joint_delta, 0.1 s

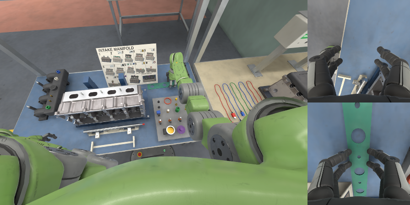R joints 4 32 29 23 149 101 -35, 632 -233 -4, 0 0 -100, -100 0 0, 36, tips 18 -24 146, 18 28 146, -18 28 146, -18 -27 146. L joints 68 -9 48 74 120 148 -113, 231 570 67, 0 0 -100, 96 27 0, 88, tips 18 52 147, 18 -52 147, -18 -52 147, -18 52 147. Torso joints 643. Base. Camera 94 -7 750, 45 -7 -89, -14 -99 0

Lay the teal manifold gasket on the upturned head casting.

R499479533508487528489485t500513496i500478493m500478493r500522493 L501499501500500501498501t500500500i500500500m500500500r500500500 B500500500
